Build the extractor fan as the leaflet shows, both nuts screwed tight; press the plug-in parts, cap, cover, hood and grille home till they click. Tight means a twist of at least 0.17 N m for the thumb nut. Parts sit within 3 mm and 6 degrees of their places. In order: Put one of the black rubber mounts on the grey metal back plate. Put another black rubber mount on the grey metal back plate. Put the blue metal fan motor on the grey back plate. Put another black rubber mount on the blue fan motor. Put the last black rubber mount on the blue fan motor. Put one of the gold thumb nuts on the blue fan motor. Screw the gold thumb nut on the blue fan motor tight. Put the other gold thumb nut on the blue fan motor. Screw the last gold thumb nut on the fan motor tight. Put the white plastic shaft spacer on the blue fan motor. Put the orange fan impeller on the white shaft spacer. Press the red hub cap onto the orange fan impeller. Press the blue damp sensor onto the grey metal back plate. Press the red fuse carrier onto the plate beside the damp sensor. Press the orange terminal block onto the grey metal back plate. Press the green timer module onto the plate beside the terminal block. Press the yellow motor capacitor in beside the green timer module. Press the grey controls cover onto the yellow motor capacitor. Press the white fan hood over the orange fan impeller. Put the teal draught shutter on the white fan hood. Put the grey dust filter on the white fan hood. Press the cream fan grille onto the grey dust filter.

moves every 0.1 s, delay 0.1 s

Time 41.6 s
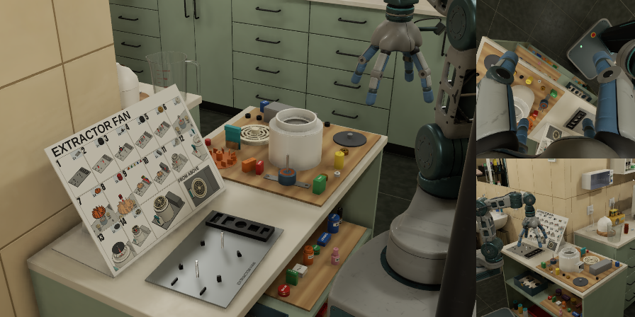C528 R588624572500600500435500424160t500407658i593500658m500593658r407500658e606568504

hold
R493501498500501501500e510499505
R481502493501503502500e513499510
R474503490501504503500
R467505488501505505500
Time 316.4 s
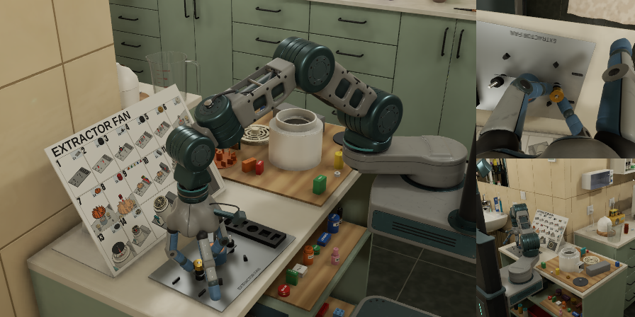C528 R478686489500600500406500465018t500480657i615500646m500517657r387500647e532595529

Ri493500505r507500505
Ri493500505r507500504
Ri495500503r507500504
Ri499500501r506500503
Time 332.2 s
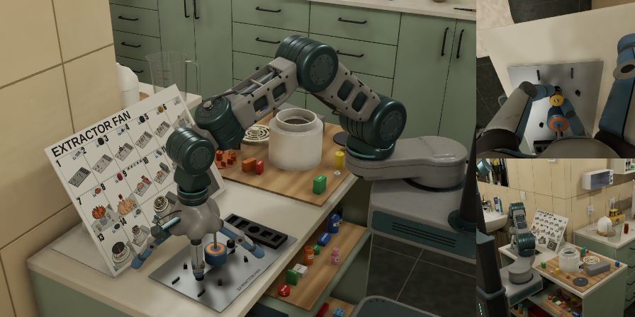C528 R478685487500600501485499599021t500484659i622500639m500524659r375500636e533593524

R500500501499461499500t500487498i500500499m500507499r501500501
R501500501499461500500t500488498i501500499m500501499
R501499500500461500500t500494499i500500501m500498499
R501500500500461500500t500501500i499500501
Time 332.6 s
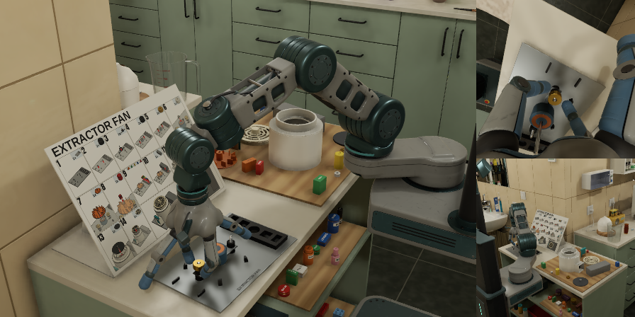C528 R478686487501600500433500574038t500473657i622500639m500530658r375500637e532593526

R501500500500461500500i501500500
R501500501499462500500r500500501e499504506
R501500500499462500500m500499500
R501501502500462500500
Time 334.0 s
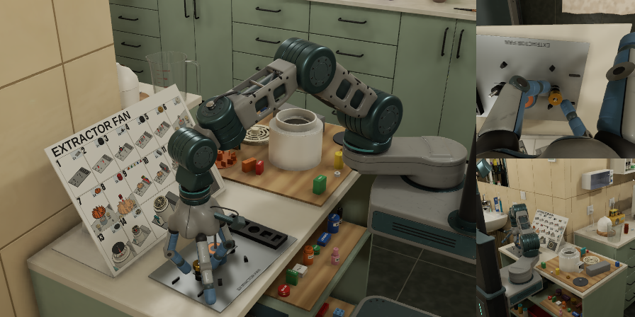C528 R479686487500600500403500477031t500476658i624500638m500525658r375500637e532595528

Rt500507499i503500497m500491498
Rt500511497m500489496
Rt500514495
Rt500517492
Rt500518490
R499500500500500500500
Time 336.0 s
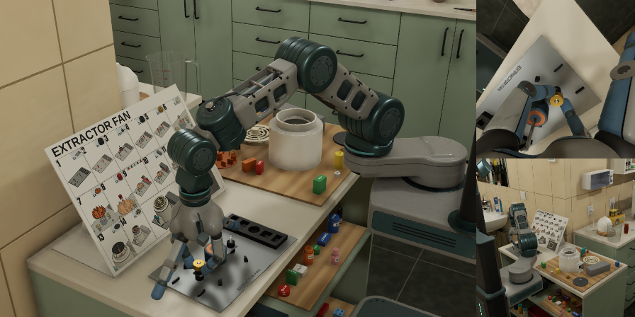C528 R479686487501600501420500560019t500486657i629500633m500524660r371500634e532594526

R498500499499527501500
R498500499499526501500
R498499499500526500500
R498499499500526500500
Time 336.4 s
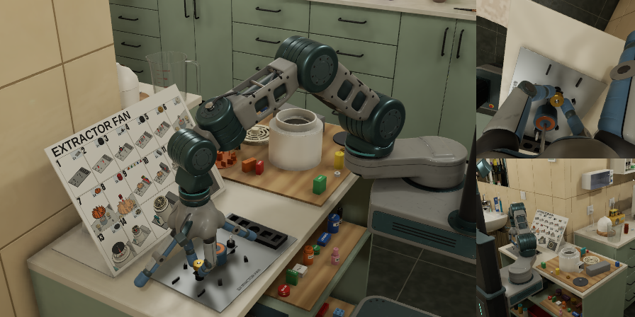C528 R479686486501600501449500586019t500487657i629500633m500524660r371500634e533593525

R498500500500526500500
R498499500500526500500
R498499500500524500500
R499500500499515501500
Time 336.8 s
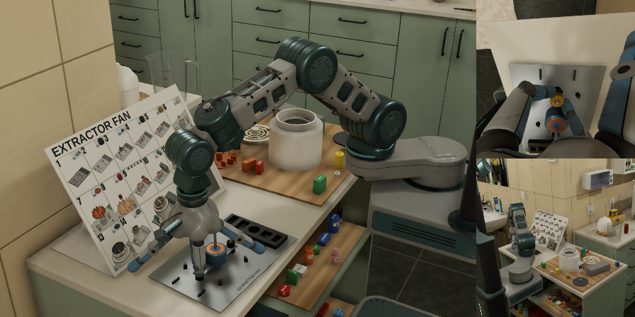C528 R478686486501600501485499599019t500487657i629500633m500525660r371500634e532593524

hold
R500499500500501500500
hold
hold
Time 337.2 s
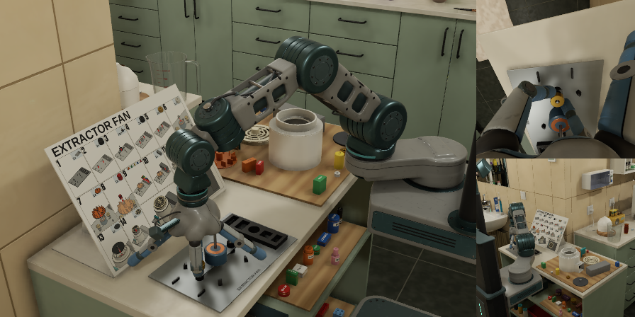C528 R478686486501600501495499600019t500488657i629500633m500525660r371500634e532593523

Rt500499501m500489496
R500500500499497500500m500496499
R500500500499483500500t500499500m500501500
R500500500499469500500t500499499m500504500
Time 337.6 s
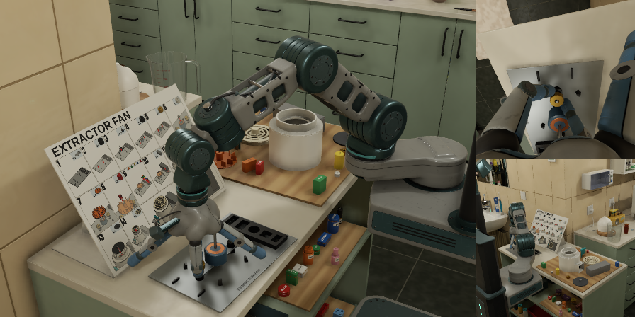C528 R478686486501600501490499599021t500485658i629500633m500525660r371500634e532593524

R500500501500463500500t500496499m500506500
R501500502500461500500t500488499i498500502m500505498r502500502e498503506
R502500501500461499500t500487500i497500503m500500498r503500503
R501500501500461499500t500493500i496500504m500497498r503500503
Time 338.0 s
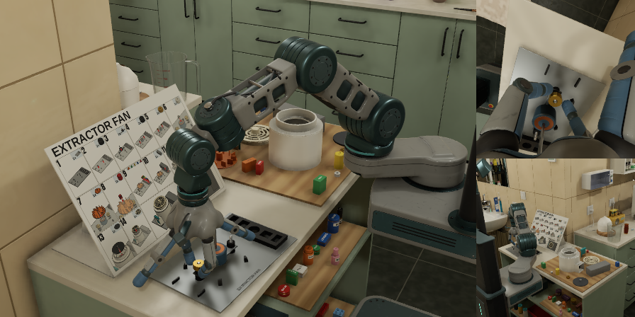C528 R478686487501600501439500579034t500477657i628500634m500531660r372500635e532594525

R501500500499461500500m500496499r502500502
R501499501499462500500t500501501m500497499r502500502
R500499502500462500500
R500500500500461500500t500501500i499500501
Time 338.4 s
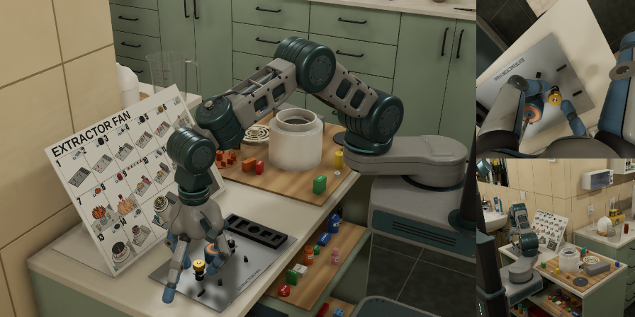C528 R478686487501600500405500532035t500473658i625500637m500527658r375500637e532594527

R500500500500461500500
R501500502500464500500
R501500501500478499500
hold
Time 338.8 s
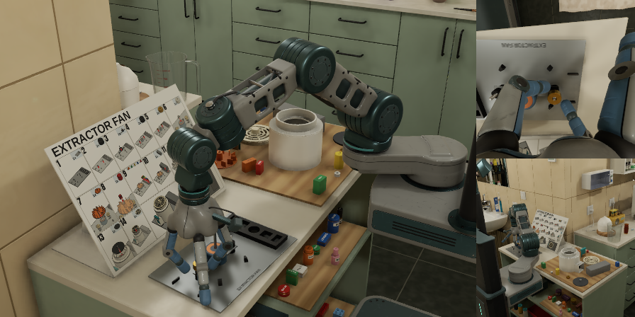C528 R479686487500600500402500479033t500474657i624500638m500527658r376500638e532595528

hold
hold
Rt500509501i502500497m500494501r497500497
Rm500494500
Rt500510500i501500499m500493500
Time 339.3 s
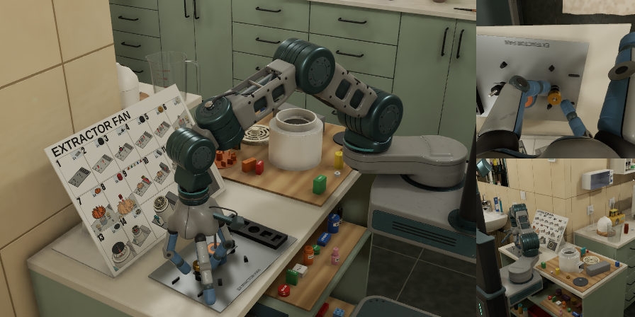C528 R479686487501600501403501477031t500476658i624500638m500525658r375500637e532595528

Rt500509499m500491498r499500499
Rt500512497m500491498
Rt500516494m500490496
Rt500518491m500490496
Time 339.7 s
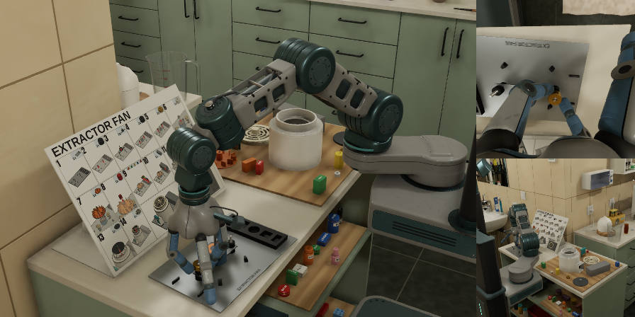C528 R479685487501600501403501477019t500483660i625500637m500521659r373500635e532595528

R498501500t500520489
Rt500518489
Rt500517490
hold
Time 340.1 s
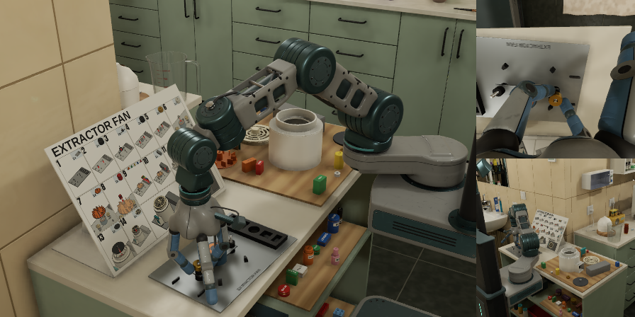C528 R479686487502600501403502477018t500485658i625500637m500522660r373500635e532595528

hold
R497500500500511501500
R496500499500521501500
R496500499500526501500
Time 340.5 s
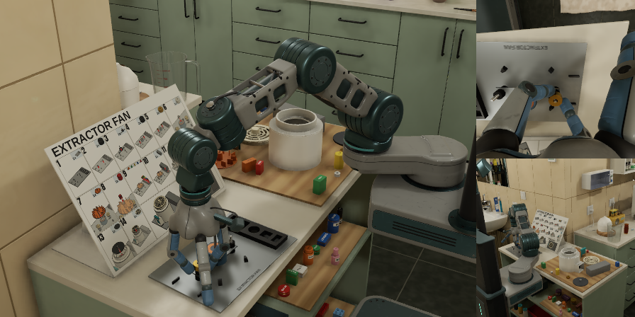C528 R479686487501600501401501487018t500485658i625500637m500522660r373500635e532595527

R496500499500527501500
R496500500500527501500
R496500500500527500500
R496500500499527500500
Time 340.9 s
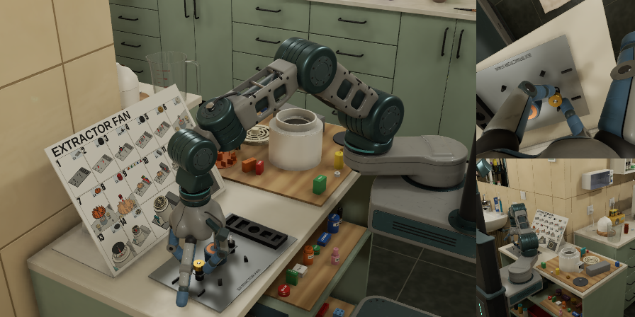C528 R479686486501600501403501525018t500486658i625500637m500523660r373500635e532594526

R497500500499526501500
R497499500500526501500
R497499500500527500500
R496499500500527500500
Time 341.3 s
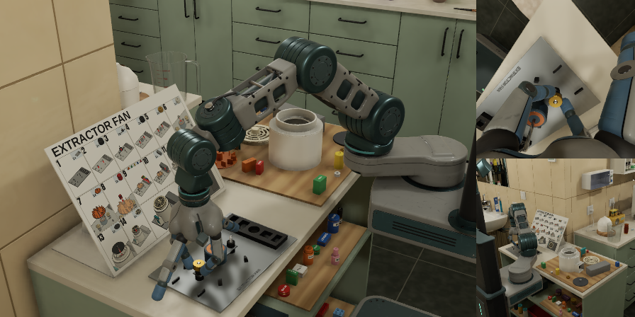C528 R479686486501600501420500560017t500487657i625500637m500523660r373500635e532594525

R497499501500527500500
R497500501500526501500e499502501
R497500501500526501500
R497499502500527500500
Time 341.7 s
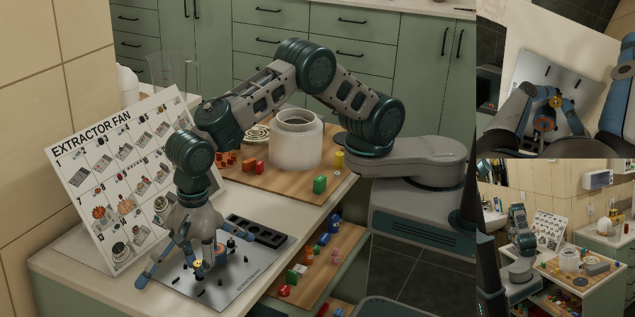C528 R478686486501600501448500586017t500488657i625500637m500524660r373500635e532594525

R497499501500527500500
R498499501500527500500
R498499502500525501500
R499500501500515500500
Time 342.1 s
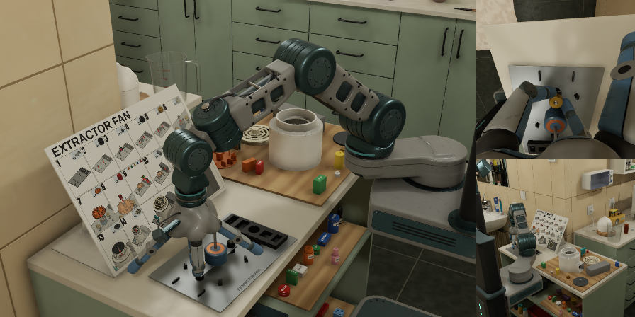C528 R477686486501600501486499599017t500489657i625500637m500525660r373500635e531594524

R500499501500505500500
hold
hold
Rt500498501m500489496
R500500501499497500500t500499500m500496499
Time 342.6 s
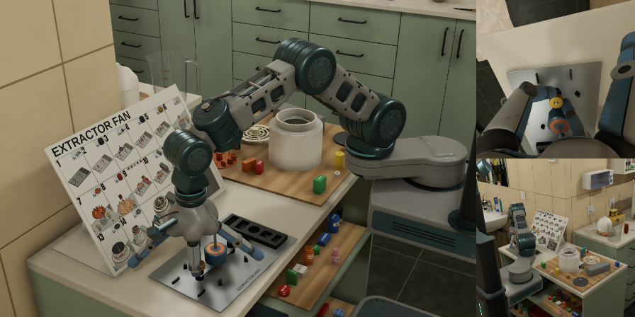C528 R477686486501600501494499600017t500489657i625500637m500525660r373500635e532594524

R500500501499484500500m500501500
R501500500500469500500t500499499m500504500
R501500501500462500500t500497499m500507500
R502500502500461500500t500488499m500506498r501500501
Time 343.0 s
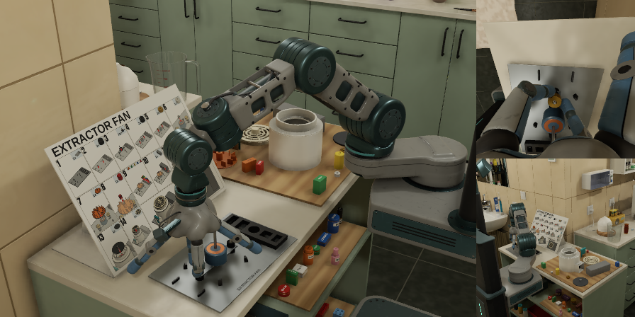C528 R477686486501600501471500596021t500486657i625500637m500526660r373500635e532594525

R501500502500460500500t500487500i499500501m500501498r502500502
R501499501500460499500t500489500m500497498
R501499501500461499500t500498501r502500502
R501500501499461500500
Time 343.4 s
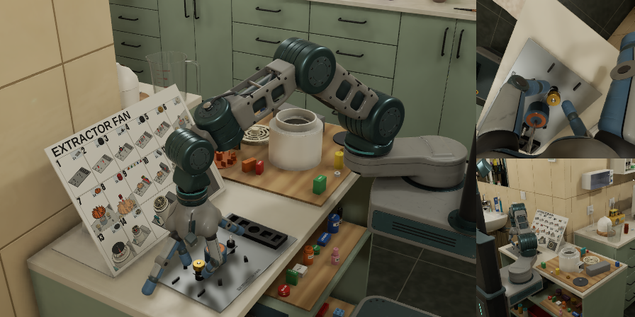C528 R477686487501600501422500563038t500472657i625500637m500529659r374500636e532594526

R501500501499461500500m500498499
R501500502500461500500
R501500501500461500500t500501500
R501500501500464500500
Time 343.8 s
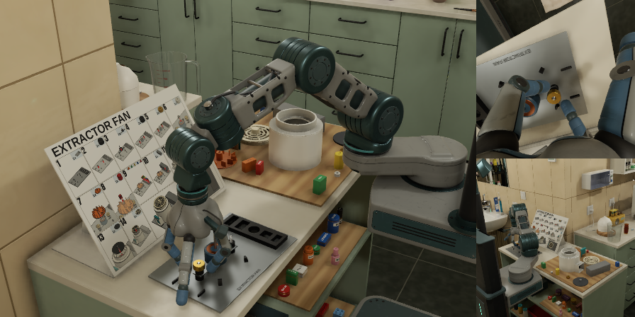C528 R478686487501600500400500509034t500473658i624500637m500526658r375500638e532595527

R501500501500477500500
hold
hold
hold
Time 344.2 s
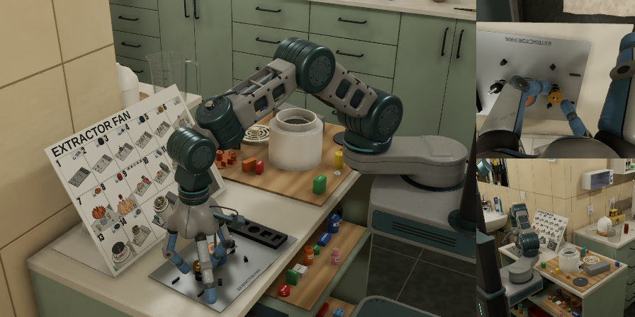C528 R478686488500600500403500474033t500474658i624500638m500526657r375500638e532595528

Rt500506500i501500499m500494501r497500497
hold
Rm500494500
Rm500491498
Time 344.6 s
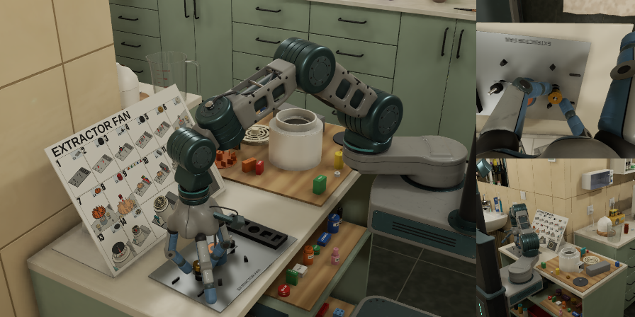C528 R478686488500600500403500474024t500479658i625500637m500521658r373500635e532595528

Rt500503499m500490497r499500499
Rt500504498m500490497
Rt500505498m500490497
Rt500506497m500490496r499500499
hold
Rt500507497
Rt500507497
hold
R500500500500502499500
R500500500500511499500
